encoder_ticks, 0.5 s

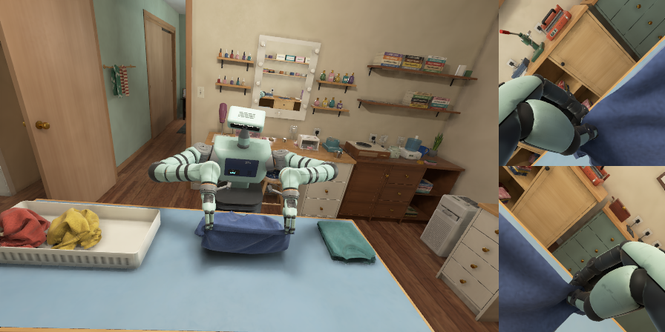R joints 93 54 -50 99 81 -102 91, 660 -136 978, 19 0 -98, 98 0 19, 0, tips 13 38 102, 19 48 105, 7 48 105. L joints 106 63 -70 99 84 -87 91, 662 150 977, 19 0 -98, -98 0 -19, 0, tips 15 -38 103, 18 -50 105, 4 -47 104. Torso joints 127. Base. Camera 1306 -98 1514, -91 11 -41, 7 99 11
3109,2667,1480,3173,2972,889,3083,0,13,38,102,19,48,105,7,48,105,3251,2760,1254,3180,3000,1059,3089,0,15,-38,103,18,-50,105,4,-47,104,127,0,0,2048

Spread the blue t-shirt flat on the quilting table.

3055,2589,1464,3026,2803,1053,2965,0,18,70,81,16,24,92,4,35,98,3175,2676,1248,3036,2861,1189,3011,0,18,-70,80,16,-23,91,4,-36,98,127,0,0,2048
